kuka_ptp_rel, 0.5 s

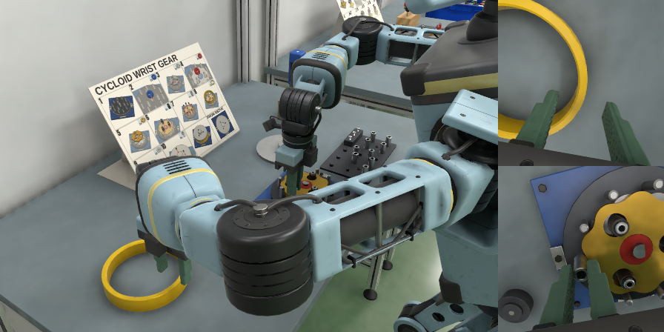R joints 112 -1 -101 94 -89 79 -86, 389 85 79, 1 0 -100, 0 -100 0, 15. L joints 120 70 -113 101 -90 75 -60, 459 431 66, 0 0 -100, -100 0 0, 47. Torso joints 455. Base. Camera 12 855 688, 46 -70 -54, -84 -54 0

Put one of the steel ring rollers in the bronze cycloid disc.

R: PTP_REL {A1 -1.00, A2 -0.24, A3 -0.81, A4 -0.69, A5 -0.91, A6 -0.73, A7 -0.27}
R: GRIP(0.0)
L: PTP_REL {A1 -0.01, A2 -0.03, A3 0.00, A4 -0.05, A5 0.02, A6 -0.01, A7 -0.02}
